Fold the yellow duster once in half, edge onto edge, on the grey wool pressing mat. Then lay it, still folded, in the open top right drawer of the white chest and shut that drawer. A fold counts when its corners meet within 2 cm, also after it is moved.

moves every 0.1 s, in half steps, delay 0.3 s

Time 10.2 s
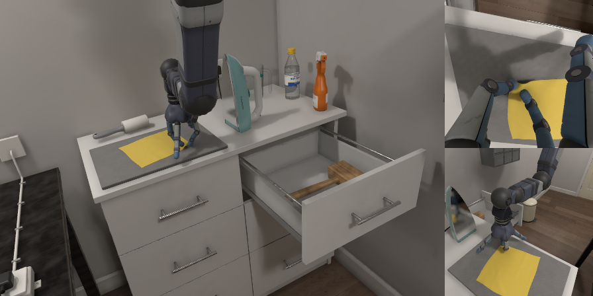C527 R456626502500600500401500515010t500487646i610500633m500512646r388500631e480566439

R500506497t500505500m499495500
Rm499500500
Rt500505497i504500497m499492496
Rt500510494i501500499m499485492r502500501
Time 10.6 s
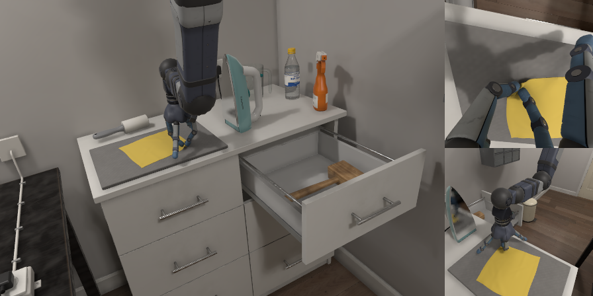C527 R455626503500600500401500515000t500491647i610500633m501508647r388500631e479566440

Rt500513492i497500503m499481489r505500504
R500506497t500513493i494500505r507500505
R493498498i494500505r505500504
R484486500i494500505r503500502
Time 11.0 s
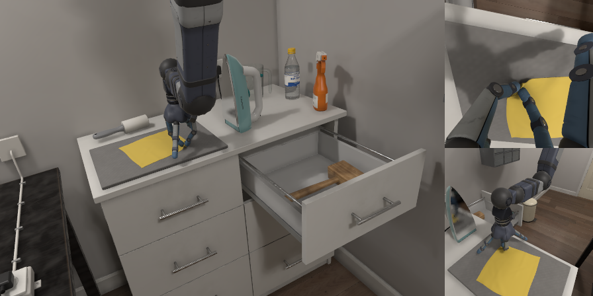C527 R455626503500600501401500515000t500492647i611500633m501507647r392500635e479566440

R474474503500498500500i494500504
R469466507r501500500
R463466505i497500502r502500501
R456466503i496500502r504500503
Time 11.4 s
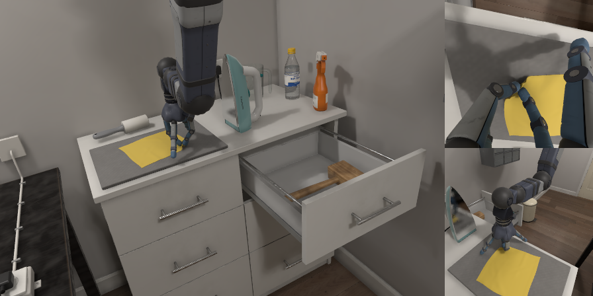C527 R452623503500600500401500515000t500492647i603500639m501507647r399500640e478565441

R450472499i496500502r506500503
R448480499r503500502
R445488496498498501500i496500502
R443492497i495500502r501500500
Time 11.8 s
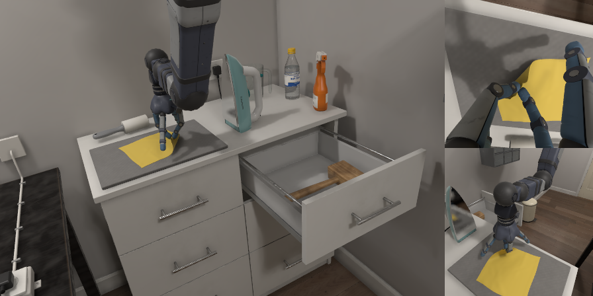C527 R443616503500600501401500514000t500492647i598500642m501507647r402500642e473563444

R447498492500490500500r501500500
R452500485500480500500i496500502
R464500478500472500500i497500501r503500501
R475500476500466500500
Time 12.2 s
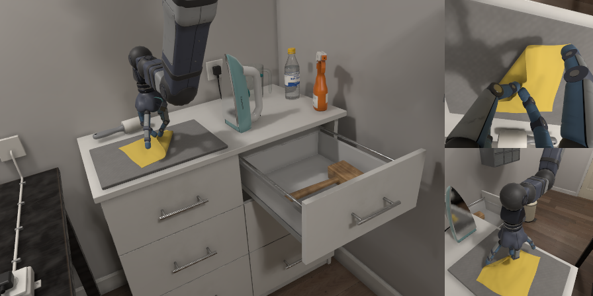C527 R431614502500600500401500511000t500492647i593500644m501507647r405500643e467560446

R484502474500464500500r504500502
R487504475500464500500r503500501
R491506474500464500500r503500501
R493506472498464501500
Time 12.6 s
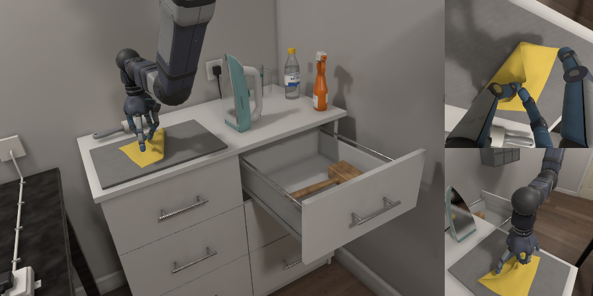C527 R426614498500600500400500491000t500492647i590500645m501507647r407500644e465560445

R496508473498466501500
R497508474500466500500
R499512470500464500500
R500512472500464500500
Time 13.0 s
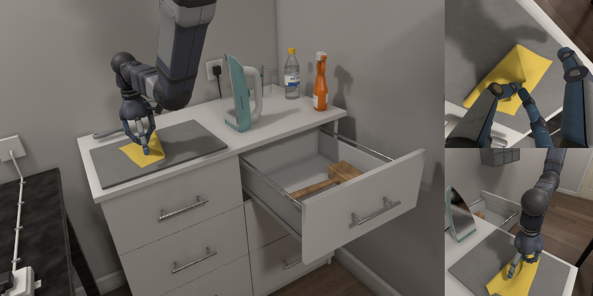C527 R423615492500600500408499462000t500492647i590500645m500507647r411500645e465562440

R503516469500466500500
R504518471500466500500
R506520469500468500500
R507520474501474502500
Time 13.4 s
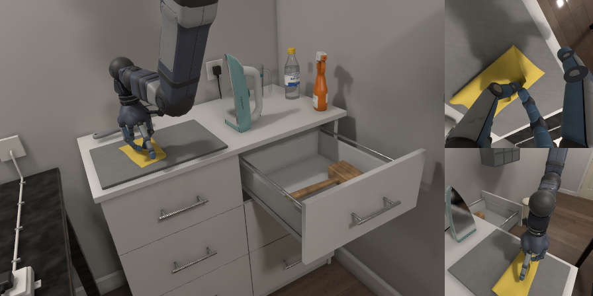C527 R423618485500600500421500439000t500492647i590500645m500507647r411500645e467564436

R505520478500478500500
R506514485500484500500
R502502499500490500500
R502492512
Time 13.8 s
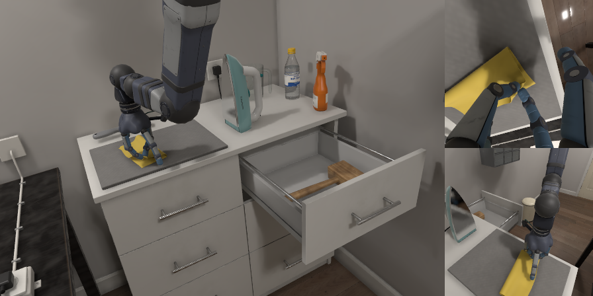C527 R425623479500600500435500424000t500492647i590500645m500508647r411500645e470567431

R499484524
R500484526
R504496517
R509512508
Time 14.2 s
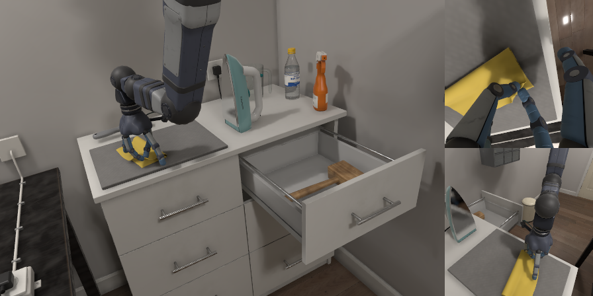C527 R425621481500600500439500421000t500492647i590500645m500508647r411500645e470566432

R510518500
R507516496
R505512496
hold
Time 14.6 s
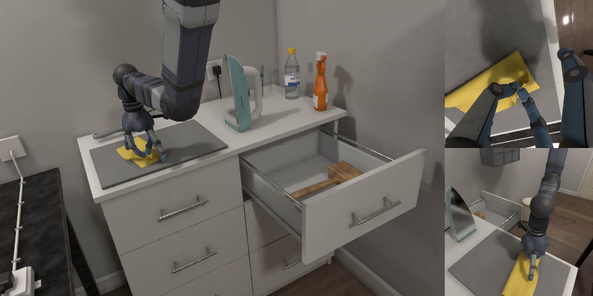C527 R426623483500600500439500421000t500492647i590500645m500508647r411500645e470566433

R500500500
hold
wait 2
Rt500510494i502500499m500485491r497500499
Rt500500497i512500494m500497496r489500494
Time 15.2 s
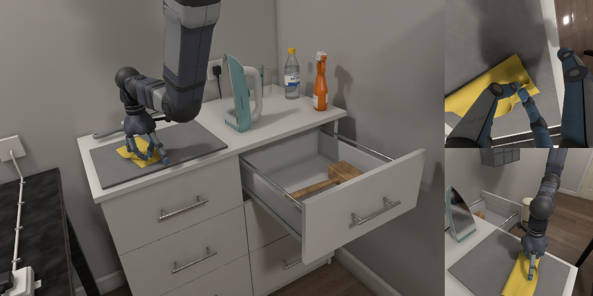C527 R427624483500600500439500421000t500492647i590500645m500508647r411500645e471566433

Rt500489499i516500491m500510499r482500490
Rt500486500i519500488m500516500r484500490
Rt500486501i515500489m500516502r487500491
Rt500493500i510500492m500509501r490500492
Rt500498500i505500496
hold
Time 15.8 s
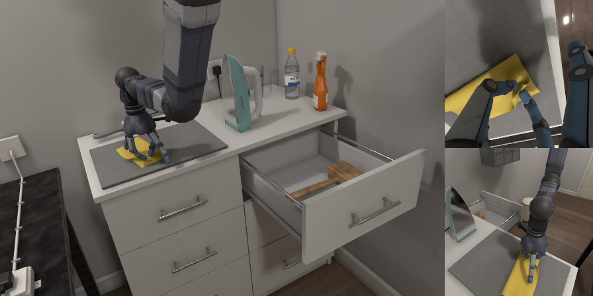C527 R427624483500600500439500421021t500481646i607500635m500517646r394500636e471566433

hold
hold
R497500497
R491502495
R483502488
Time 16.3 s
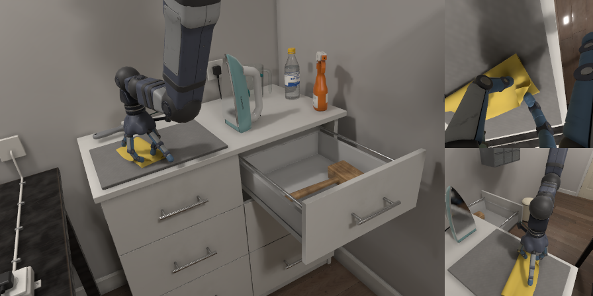C527 R427624483500600500439500421030t500477646i615500629m500523646r385500629e471566433

R477502485
R478502482
R478500479
R483500476
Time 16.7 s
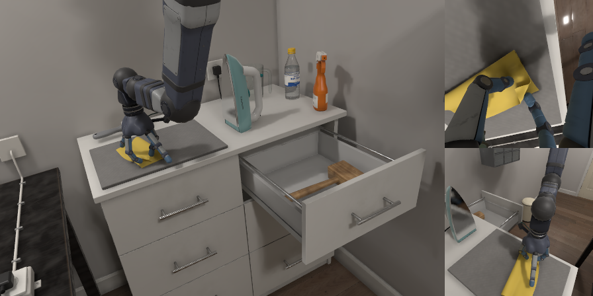C527 R425624482500600500439500421030t500477646i615500629m500523646r385500629e470566432

R489500470
R495500468
R495500468
R494500474
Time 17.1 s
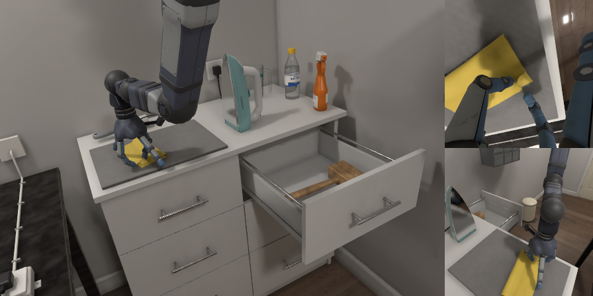C527 R420624477500600500439500421030t500477646i615500629m500523646r385500629e469567430

R497502477
R499502486
R499508493
R499510498
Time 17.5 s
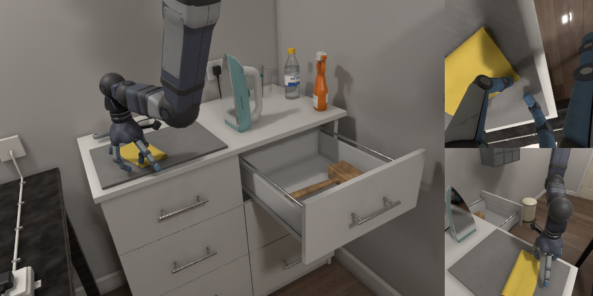C527 R419624470500600500439500421030t500477646i615500629m500523646r385500629e470568427

R500508500
hold
hold
hold
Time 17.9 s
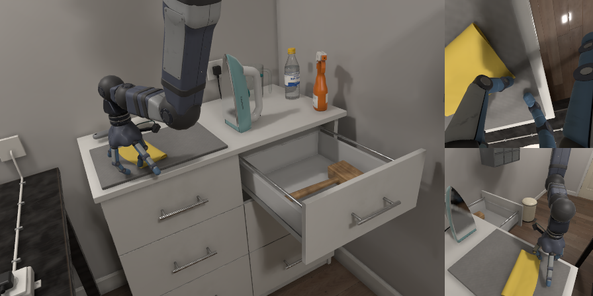C527 R419626469500600500439500421030t500477646i615500629m500523646r385500629e470568426

hold
R503478503498512501500t500495501m500504500
R504454507498526501500t500493501m500505500
R508460516500552500500t500495500
R513478523500576500500t500499500
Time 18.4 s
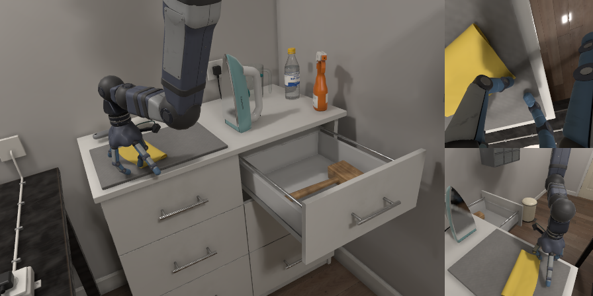C527 R419626469500600500438500421030t500477646i615500629m500523646r385500629e470568426

R519492526500588500500
R519496526500590500500
R517498524500590500500
R517498524500590500500
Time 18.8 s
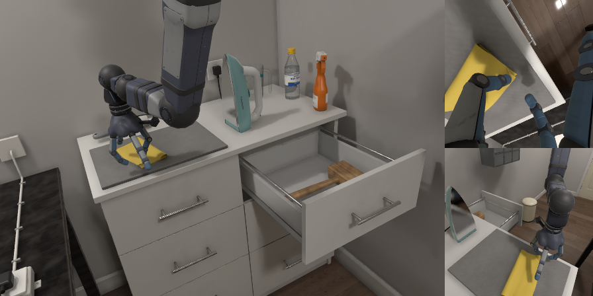C527 R421618472500600500414500449040t500471647i615500629m500527646r385500629e470567428

R517498524500590500500
R519500523500588500500
R516500520500580500500
R514498520500572500500
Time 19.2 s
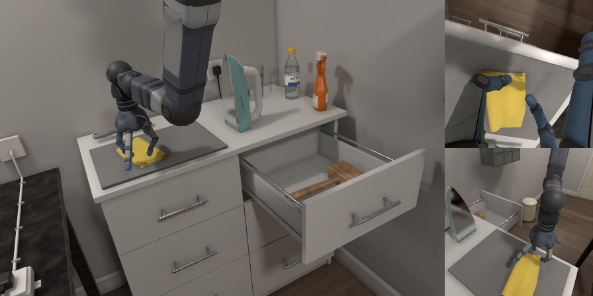C527 R425618477500600500401499513040t500472647i615500629m500528646r385500629e471567430

R510498515500556500500
R507498512500540500500
R505500506500522500500
hold
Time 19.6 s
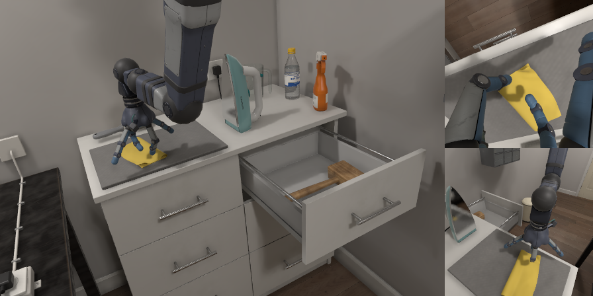C527 R428617483500600500430499571040t500472647i615500629m500528646r385500629e471567432

hold
hold
R499522498
R499544498
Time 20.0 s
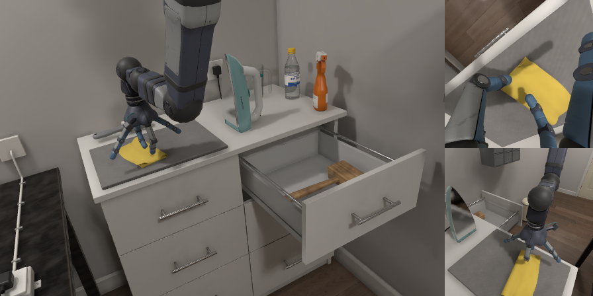C527 R429617484500600500440500580040t500472647i615500629m500528646r385500629e472566433

R502544499
R500530500
R500516500
hold
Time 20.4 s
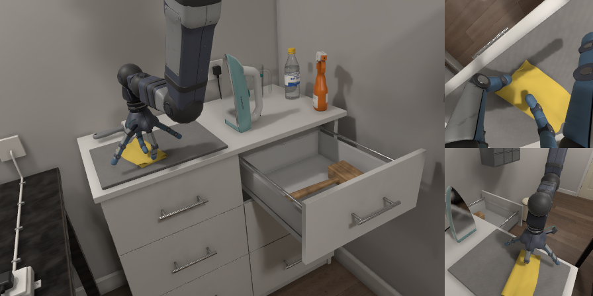C527 R429623483500600500440500580040t500472647i615500629m500528646r385500629e472567432

hold
R498504501t500504500m500498501
R497504505t500505500m500497501
R495504507t500506500m500496501
R497504505t500505500m500496501
R497504505t500505500m500496501
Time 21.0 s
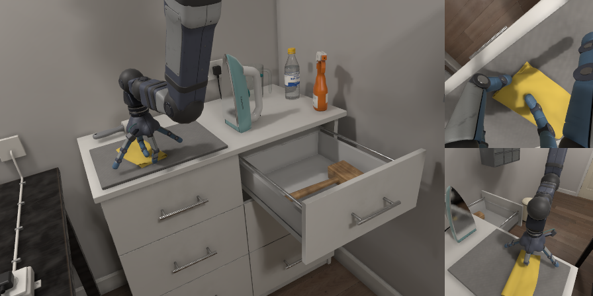C527 R429626484500600500440500580036t500474647i615500629m500525646r385500629e472567432

R495504507t500506500m500496501
R497504505t500505500m500496501
R497504505t500505500m500496501
R497504505t500506500m500496501
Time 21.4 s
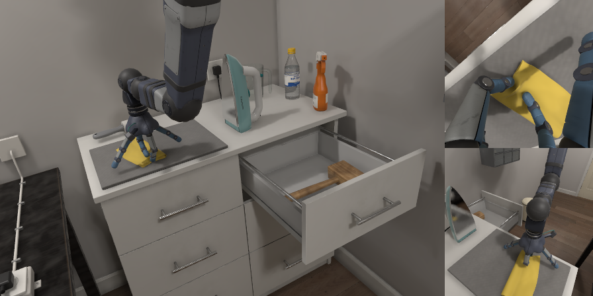C527 R428626485500600500440499580023t500480647i615500629m500518646r385500629e471566434

R497504505t500506500m500496501
R497504503t500506500m500496501
Rt500506500m500496501
Rt500506500m500496501
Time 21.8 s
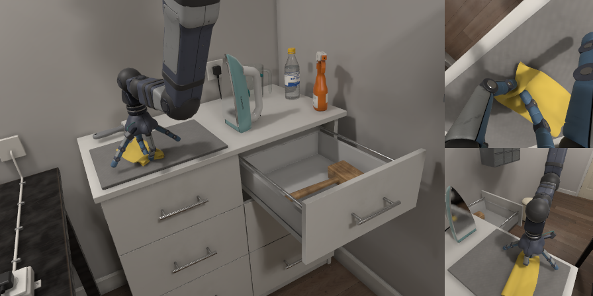C527 R427626487500600500440499580012t500485647i615500629m500513646r385500629e470565435

Rt500507499m500495500
Rt500504498m500498499
Rt500509495i498500502m500490495r502500502
Rt500513493i494500505m500484491r506500505
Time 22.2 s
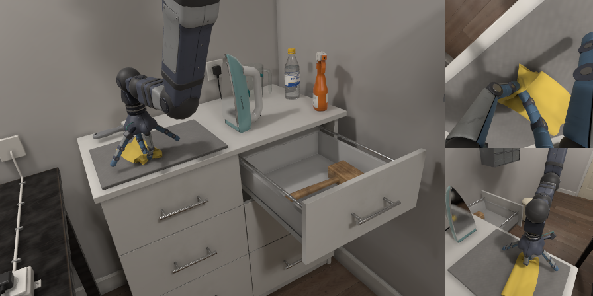C527 R426625487500600501440499580002t500491648i615500629m500508648r385500629e469565435

Rt500516492m500481489
Ri494500505r506500505
Ri494500505r506500505
Ri494500505r506500505
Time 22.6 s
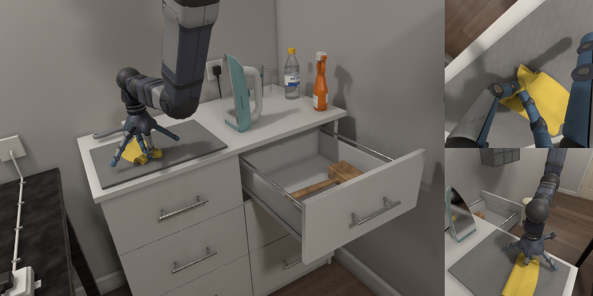C527 R426625487500600501440499580001t500491648i611500632m500508647r389500632e469565435

Rt500515491i493500505r507500505
R502500499
R500488500501500502500
R498474504504500505500i498500501r503500502
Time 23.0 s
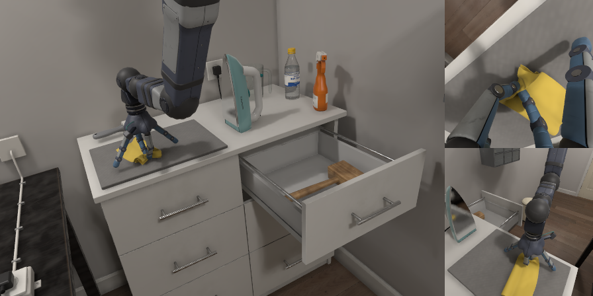C527 R426625487500600501440499580001t500492648i605500637m500508647r395500637e469565435

R497464505504500505500i498500501
R495462507505500503500i497500502
R495464507505500503500i497500502
R498474504
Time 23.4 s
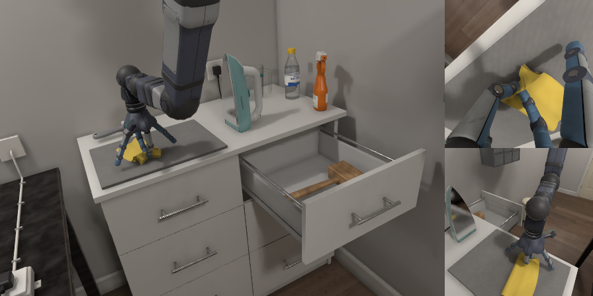C527 R426623488498600502440497580001t500492648i600500640m500508647r400500640e470565435

R498488501501500502500i499500500r499500499
R498496501
Rr501500500
Ri497500501r503500501
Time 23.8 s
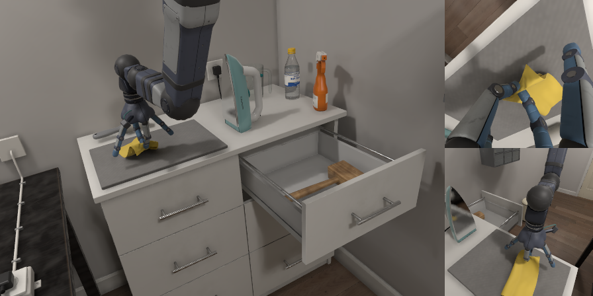C527 R425615489496600505440493580001t500492648i597500642m500508647r401500642e470565435

Ri496500502r504500502
Ri495500502r505500502
Ri496500502r505500502
R498492501503500503500i496500501r505500502
R497474503508500506500i498500501
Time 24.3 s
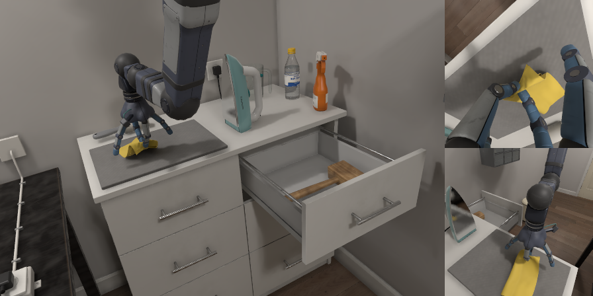C527 R425615489495600505440493580001t500492648i594500643m500508647r404500642e470565435

R495456504515500511500
R495442507520500515500
R495432507522500518500
R493422511525500521500
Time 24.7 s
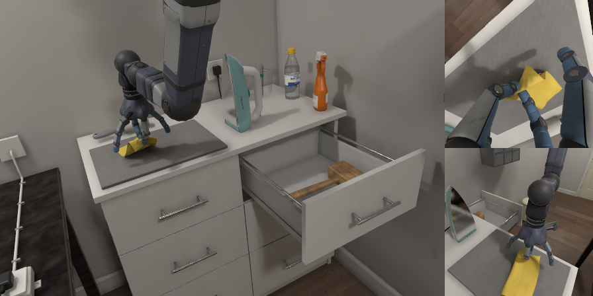C527 R425611489492599509440488579001t500492648i590500645m500508647r410500645e471566434

R496418511527500524500
R502416512527504524500
R526430513524512519500
R558450517518522516500
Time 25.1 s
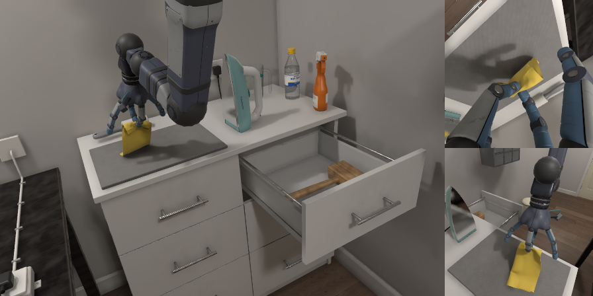C527 R423593492476592529445462574001t500492648i590500645m500509648r410500645e475568429

R586472517510530512500
R600488518505534509500
R603496519502536506500
R606498519501536504500
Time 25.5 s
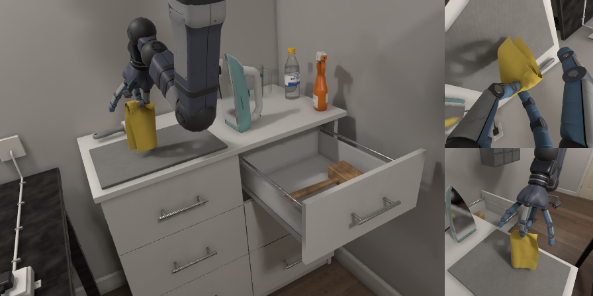C527 R431582495470585544459447574001t500492648i590500645m500509648r410500645e479570425

R606498519501536504500
R606498519503536503500
R604498516503538503500
R605498515503538503500
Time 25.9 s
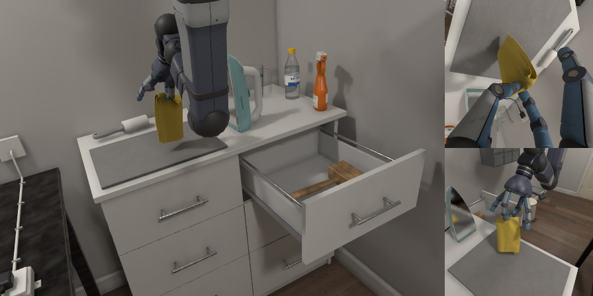C527 R454580499478582552482444581001t500492648i590500645m500509648r410500645e486572420

R603502509501538502500
R602504502500538503500
R600506496500536503500
R599508491500536503500
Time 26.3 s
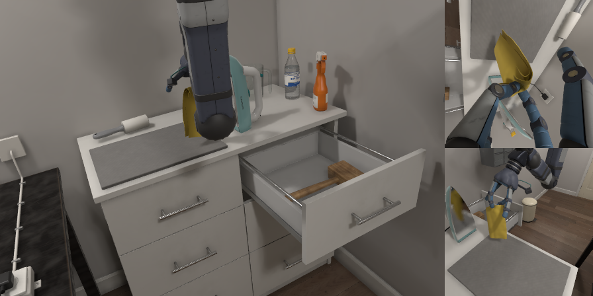C527 R476580503490581558506443582001t500492648i590500645m500509648r410500645e490572416

R599510489500538503500
R599508489500538503500
R598510487500538503500
R598510487501538502500
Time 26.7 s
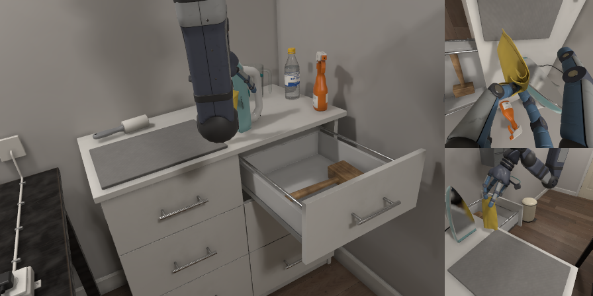C527 R498581501503581559529443577001t500492648i590500645m500509648r410500645e492572413

R598516484500536503500
R600526480500534503500
R598538474497534503500
R593548468496532501500
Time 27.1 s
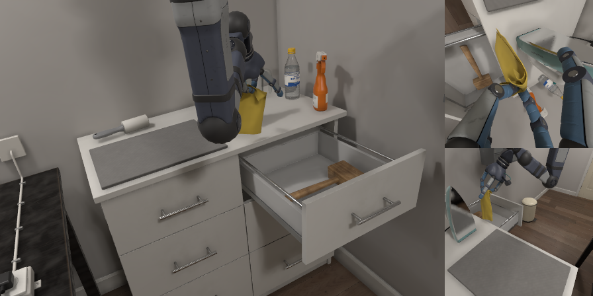C527 R519583499517581556550444566001t500492648i590500645m501509648r410500645e493572412

R590554468496530501500
R589556466494528502500
R589556466494528502500
R590556465497528503500
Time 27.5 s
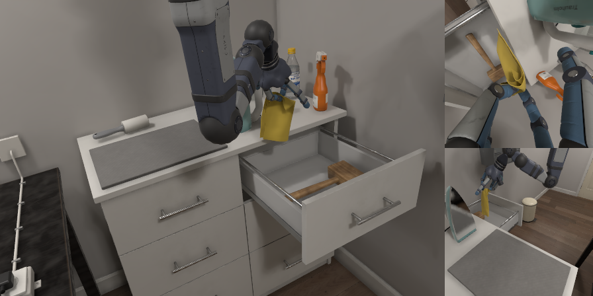C527 R542593492529583549567447551001t500492648i590500645m501509648r410500645e493572411

R590556462497530503500
R590556465497528505500
R590560465497526505500
R587564467498526504500
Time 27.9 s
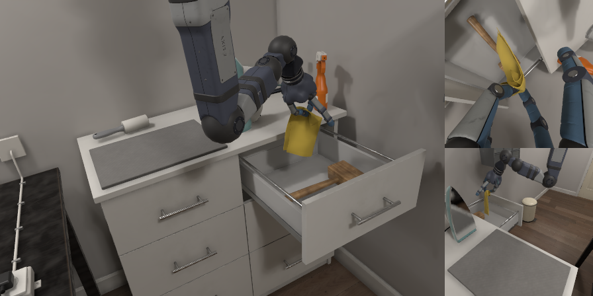C527 R561604484536585539578450537001t500492648i590500645m501509648r410500645e495572413

R573574479501522504500
R554588500503514503500
R530600509501508504500
R507606512499506506500
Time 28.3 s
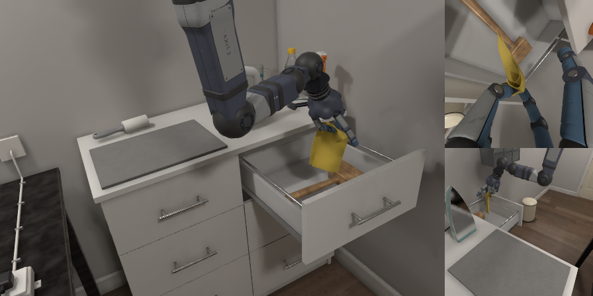C527 R577616479539586532585453524000t500492648i590500645m501509648r410500645e500572416

R486604509498504507500
R464600501496500508500
R448594491492498512500
R441588481490498516500
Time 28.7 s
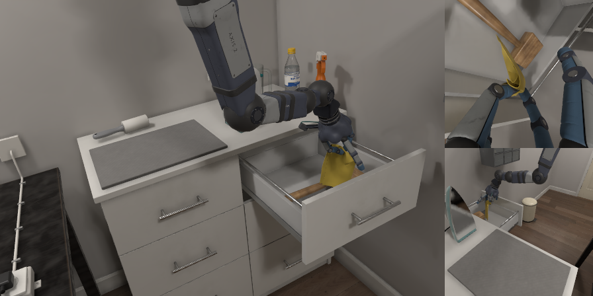C527 R581640480537588530588457518000t500492648i590500645m501509648r410500645e507570421

R438580478487500519500
R433576469484500521500
R433564472485500520500
R439552473488500517500
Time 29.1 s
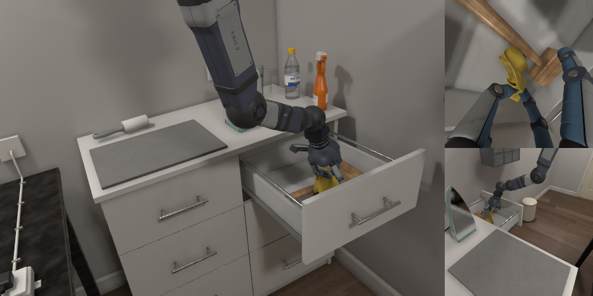C527 R571657477528593525592466521000t500492648i590500645m501509648r410500645e508570422

R448540481490500513500
R459528485492498509500
R474516490495500507500
R488508495
